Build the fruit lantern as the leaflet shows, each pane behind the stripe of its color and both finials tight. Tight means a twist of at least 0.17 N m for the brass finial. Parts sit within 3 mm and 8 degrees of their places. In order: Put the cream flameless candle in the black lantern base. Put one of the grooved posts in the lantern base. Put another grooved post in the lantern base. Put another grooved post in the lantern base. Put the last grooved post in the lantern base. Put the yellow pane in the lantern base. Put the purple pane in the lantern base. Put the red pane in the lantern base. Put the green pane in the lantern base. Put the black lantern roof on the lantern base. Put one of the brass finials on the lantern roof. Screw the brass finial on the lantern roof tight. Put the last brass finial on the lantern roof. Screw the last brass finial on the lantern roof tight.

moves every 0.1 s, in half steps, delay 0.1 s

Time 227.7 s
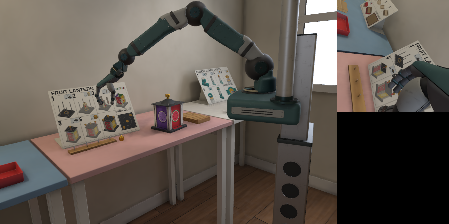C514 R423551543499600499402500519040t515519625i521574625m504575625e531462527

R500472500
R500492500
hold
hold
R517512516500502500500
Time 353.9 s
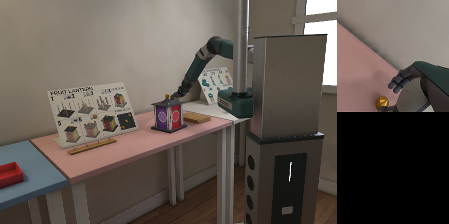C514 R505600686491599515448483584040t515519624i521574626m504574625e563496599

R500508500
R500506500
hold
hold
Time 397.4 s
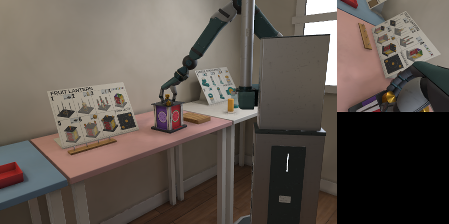C514 R497566578498600504402498520026t515526625i521566625m504567625e585450559

hold
Ri500501500
Rt501500500
R500496500502496499500
R499488498512482492500
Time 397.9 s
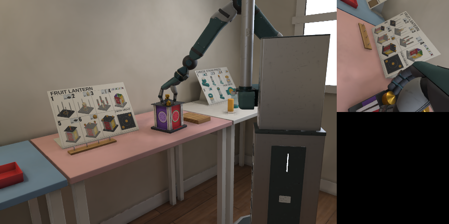C514 R496565578499600504402498519035t515522625i521571625m504571625e585450559

R497478495521466484500
R496474493533444476500
R498476492541424470500
R499480489542414469500
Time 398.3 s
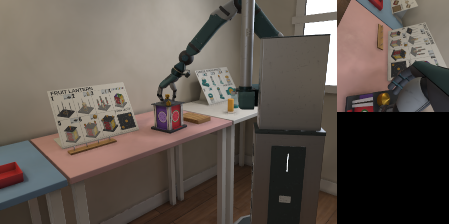C514 R496561578507597524401510488035t515522625i521571625m504571625e586449558

R502486490541412470500
R504490491538410469500
R505492493534408471500
R507494496531408473500
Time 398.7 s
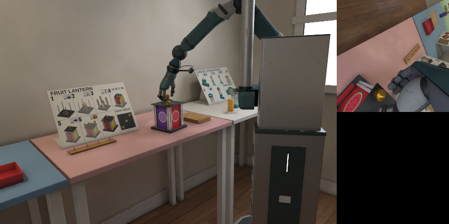C514 R496558577501584555433541438035t515522625i521571625m504571625e584450556

R509498500528408472500
R511502499525408474500
R510504502520408474500
R509506504517410476500
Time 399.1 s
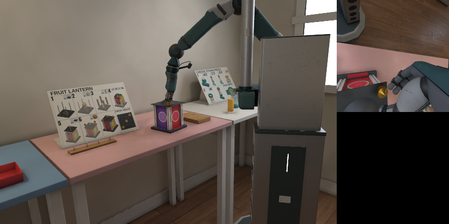C514 R497557577475574563493563423035t515522625i521571625m504571625e582451555

R508508507512410476500
R507512510509410475500
R506516511506412477500
R503520510502428481500
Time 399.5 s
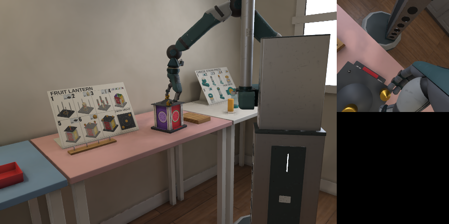C514 R498559577452576543552565444035t515522625i521571625m504571625e580453556

R504522507500450487500
R502512504499474494500
R501504502
R500500500500498500500
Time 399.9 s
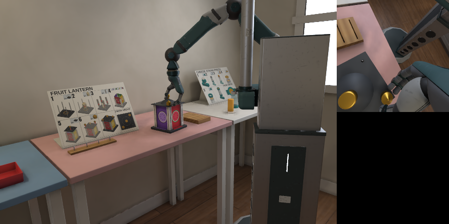C514 R498563578447580527572560464035t515522625i521571625m504571625e577455558

hold
hold
R500502500500502500500t500506500i500495500m500495500
hold
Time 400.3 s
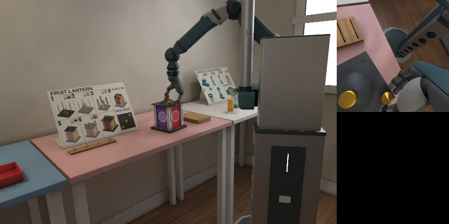C514 R498563578447580527572560464034t515522625i521571625m504571625e577456558

R502502499500502500500t500506500i500495500m500495500
R502500499501508502500t500505500i500495500m500495500
R497500495501540502500t500505500i500495500m500495500
R494500492500576500500t500505500i500495500m500495500
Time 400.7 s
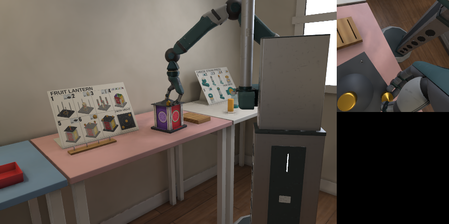C514 R498563578448580530569560460020t516529625i521565626m504565626e577456558

R490500489500596500500t500505500i500499500m500500499
R486500491500600500500t500501499i500498499m500499499
R487500493500602500500t500505498i500496499m500497499
R487500496500604500500t500506498i500495499
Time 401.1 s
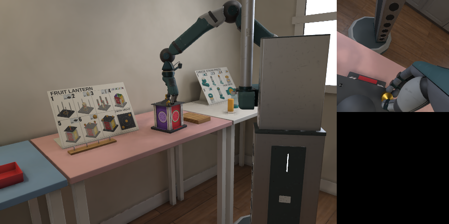C514 R497563577480580556527560425016t515532625i521562625m504564625e573459556

R484500499500606500500m500496499
R484502504501606502500t501505499
R485502506501608502500
R487500509500610500500
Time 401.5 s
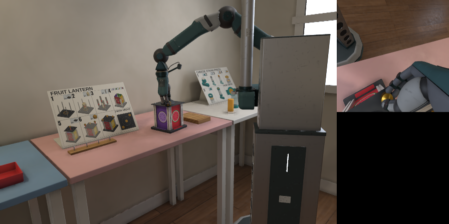C514 R496563576526580554466560428014t515533624i521560625m504564625e568464558

R489500513500610500500
R492502515501610502500
R495502516501612502500
R498502519500612500500
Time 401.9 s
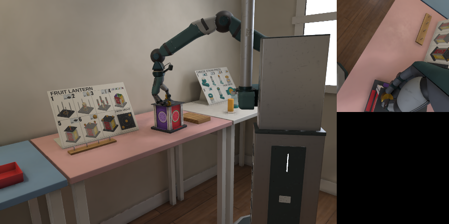C514 R495563577559580513422560483013t515533624i521560625m504564625e565469562

R502502517500612500500
R506502515500604500500
R507500510500566500500
R506500503500526500500
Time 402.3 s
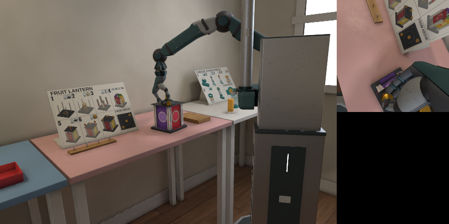C514 R494563579554580474428560535013t516533624i521560625m504564625e566468565

hold
R504502500
R504500500t500504499m500497499
R504496500500496500500t500501500i500499500m500499500
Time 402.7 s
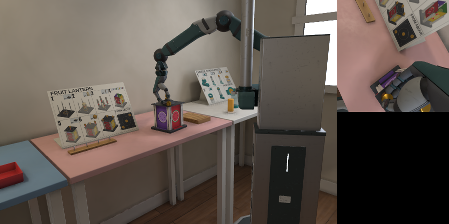C514 R494563579552580471430560539013t516533624i521560625m504564625e567468565

R504494498500488500500t500499500i500501500m500501500
R503492492500450500500t500496500i500503500m500503500
R502494486500412500500t500494500i500505500m500505500
R502496483500392500500t500493500i500507499m500505500
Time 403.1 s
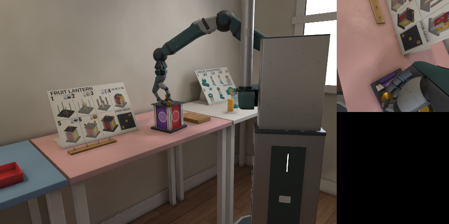C514 R495562578559580491421560512020t515530624i522564626m504567626e567468564

R505498484500388500500i499506499m500502499
R507498487500388500500t500497500i500503500
R510500488500390500500
R512500489499390498500
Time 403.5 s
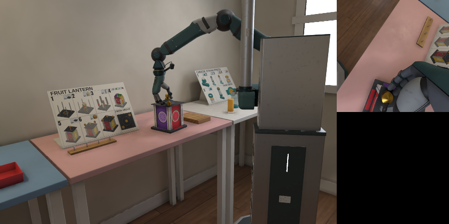C514 R495562577547580537437560450028t515526624i521570625m504569625e567467560

R514500493499390498500i500499500
R515500494500392500500
R515500499500394500500
R516498501500396500500
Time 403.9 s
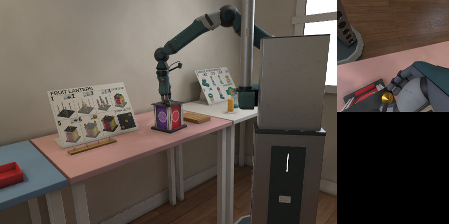C514 R497562577511580559484560422028t515525624i521569625m504569625e569463557

R515500503500396500500
R513500507499398498500
R512500510499400498500
R509504509500400500500
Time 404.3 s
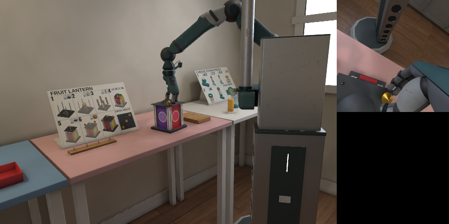C514 R498562577468580551543560433028t515525624i521569625m504569625e574458556

R507506510500408500500
R504504507500442500500
hold
hold
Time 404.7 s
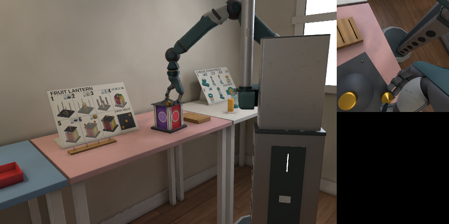C514 R498563578446580527571560464028t515525624i521569625m504569625e577455558

hold
R502502499t500504500i500495500m500496500
hold
R500502500500502500500t500504500i500495500m500496500
R500500500500508500500t500504500i500495500m500496500
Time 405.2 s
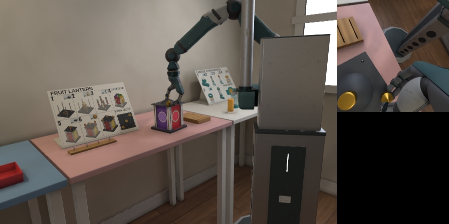C514 R498563578446580527571560464023t515528624i521565625m504566625e577455558

R497500495500540500500t500504500i500495500m500496500
R493500490500576500500i499500500m500501500
R488500490500596500500t500504500
R486500491500600500500t500502499i500496499m500499500
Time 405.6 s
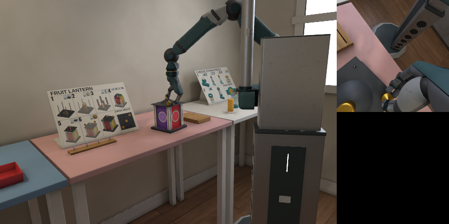C514 R498563577457580541558560445016t515532624i521562626m504563625e575457557

R487500493500602500500t500505498i500493498m500497499
R487500496500604500500
R486500498500606500500
R485500501501606502500
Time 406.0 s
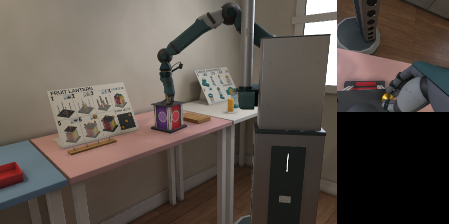C514 R497563577503580560497560420014t515533624i521560625m504564625e569463557

R485500506501608502500
R487500509501610502500i500497499
R489502513500610500500i500496499m500497500
R490502516500610500500
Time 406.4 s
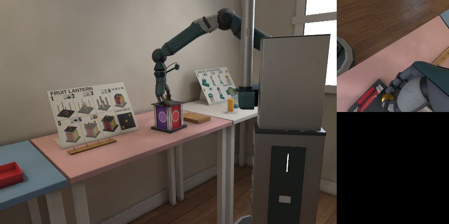C514 R495563577545580540440560447013t515533623i521559625m504564625e566468560

R495500516501612502500
R498500519501612502500
R503502519500612500500
R507502517500604500500i499497499
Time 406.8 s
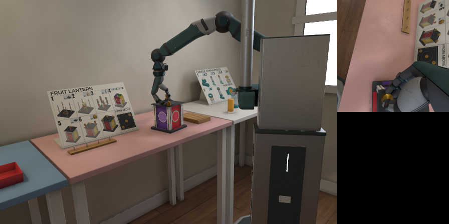C514 R494563578560580500420560500012t515534623i522559625m504564626e566469563

R507502510500566500500
hold
R505502502499504498500
hold
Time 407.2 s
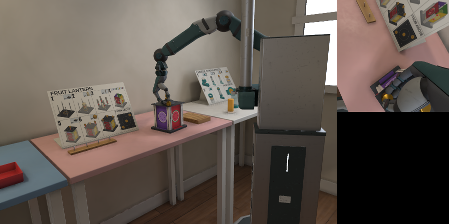C514 R494563579552580471429560538012t515534623i521559625m504563625e567468565

hold
R507496501500496500500
R506494499500488500500t500501500i499500500m501500499
R505492493500450500500t500495500i500505500m501503499
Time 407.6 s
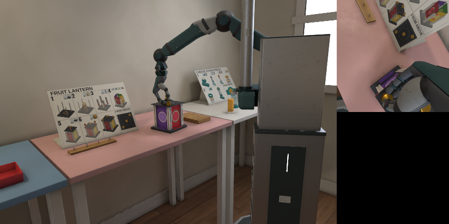C514 R494563579553580471430560538012t516534623i521559625m504564626e567468565

R505494488500412500500t499491501i500508500m500505500
R505496484500392500500t500491501i500507500
R505498484499388498500i500505500
R506500486499388498500i500502500m500501500
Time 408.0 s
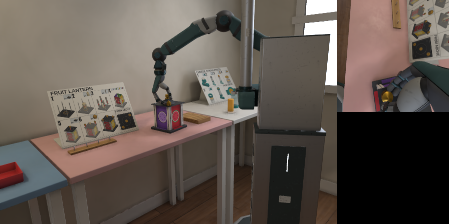C514 R495562578560580503420560496025t515527624i521567625m504568625e566468563

R509500486500390500500t500499500
R511500490500390500500i500499500
R514500493500390500500
R516500496500392500500
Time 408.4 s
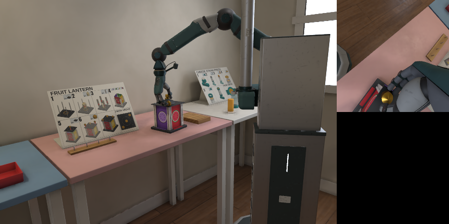C514 R496562577539580546448560439029t515525624i521569625m504569625e567466559

R515498499500394500500
R516498501500396500500
R515500503499396498500
R512500505499396498500
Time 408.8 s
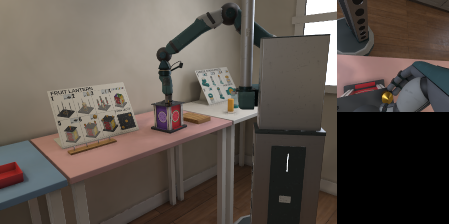C514 R497562577488580559515560422029t515525624i521569625m504569625e573459556

R511500508500398500500
R510502511500402500500
R510506511500410500500
R505504506500442500500
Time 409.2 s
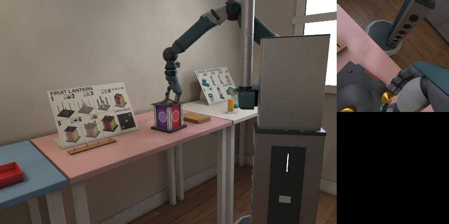C514 R498562578455580540560560447029t515525624i521569625m504569625e576456557

hold
R500500500
hold
hold
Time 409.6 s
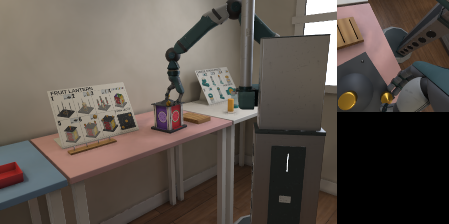C514 R498563578446580527571560464029t515525624i521569625m504569625e577455558

hold
R500502500t500504500i500495500m500495500
hold
R498502501t500504500i500495500m500495500
R499500498500508500500t500504500i500495500m500495500
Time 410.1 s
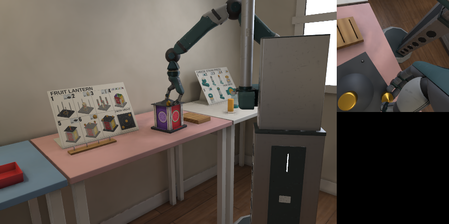C514 R498563578446580527571560464021t516529624i521564625m504565625e577455558

R496500493500542500500t500504500i500495500m500499500
R493500490500576500500i500494500
R488502490500594500500t500504500i500500499m500500499
R486500491500600500500i500501499
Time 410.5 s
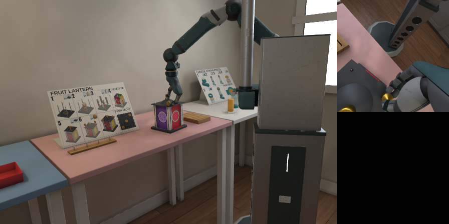C514 R498563577465580549547560435015t516532624i521561626m504564625e574458557

R486500494500602500500t499500500i500497499m500499500
R485502497500604500500t500504499i500493499m500497499
R484502499501606502500t500505498
R483502502501606502500t501506498
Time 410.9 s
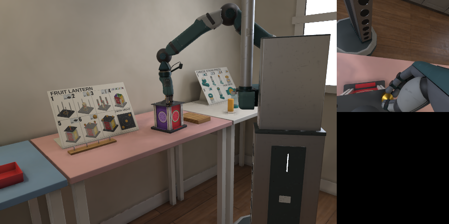C514 R497563576503580560497560420014t515533624i522560625m504564625e570462557

R485500506500608500500
R485500510500610500500
R487500514501610502500
R490500516501610502500t501506498m500497499
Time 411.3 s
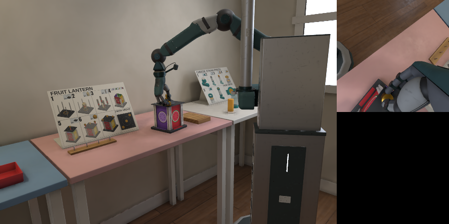C514 R495563577549580535436560453013t515534624i522559625m504564625e566468560

R496502518501612502500
R498502519501612502500i499495498m500496499
R503502519500612500500
R505500518500606500500
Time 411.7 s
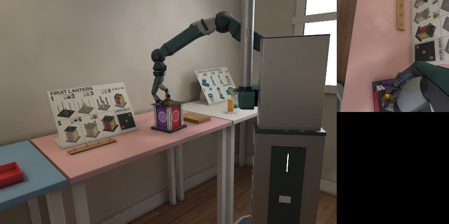C514 R494563578560580494420560508012t516534623i522559625m504564625e566469563

R506500512500566500500t500504499m501497499
R507500505500524500500
hold
hold
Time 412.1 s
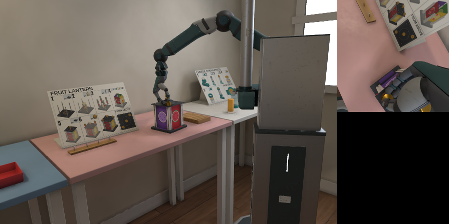C514 R494563579552580471430560538012t516534623i521559625m504564625e567468565

R507496501t500503499i500496499m500498499
R506494499499488498500t500501500i500499500m500499500
R503492494500450500500t500499500i500501500m500501500
R502492487500410500500t500496501i500502500m500503500
R505494484500390500500t500494500i500503499m500505500
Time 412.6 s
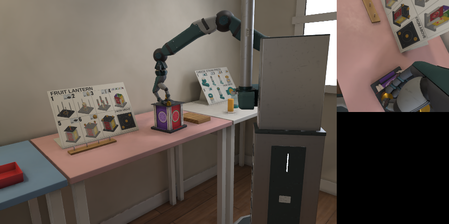C514 R495563579556580479425560528013t516535623i522562626m504565626e567468565

R505498484500388500500t499493501i499506499m500503500
R509500486500390500500t499494500i499507499
R510500488499390498500
R511500490499390498500t500497500i500501500
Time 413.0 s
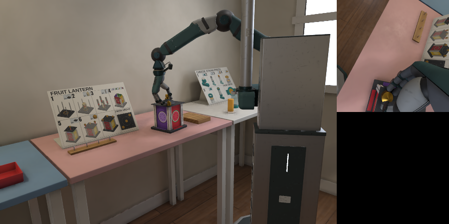C514 R495562577550580532432560457027t516527624i521569625m504569625e567467560

R514500493500390500500
R516498496500392500500
R517498498500394500500
R513500500500394500500
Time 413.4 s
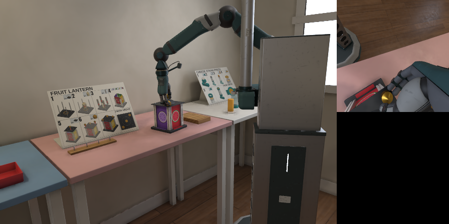C514 R497562577512580559484560422029t516525624i521569625m504569625e570462557

R513500502500396500500
R514500506499398498500
R514500509499400498500
R510504511500400500500
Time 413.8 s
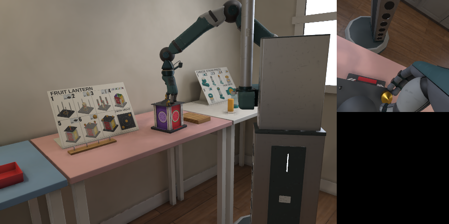C514 R498562577473580553536560429029t516525624i521569625m504569625e574458556

R507506510500408500500
R504504507500442500500
hold
R500500500
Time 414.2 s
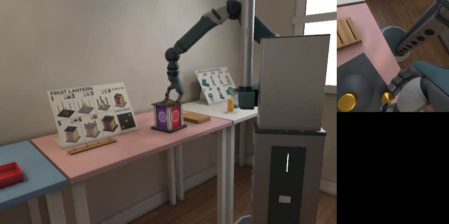C514 R498563578447580528571560463029t516525624i521569625m504569625e577455558

hold
Rt500504500i500496500m500495500
R500502500
R500504500t499504500i500496500m500495500
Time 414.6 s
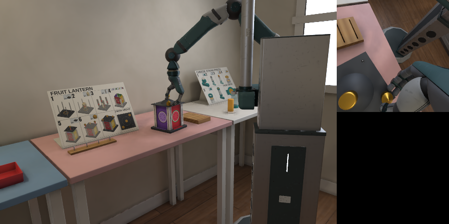C514 R498563578446580527571560464025t516527624i521567625m504566626e577455558

Rt499504500i500496500m500499500
R497502499500508500500i500496500
R495502496500542500500t500503500i500496500
R493500490500576500500t500503500i500501500
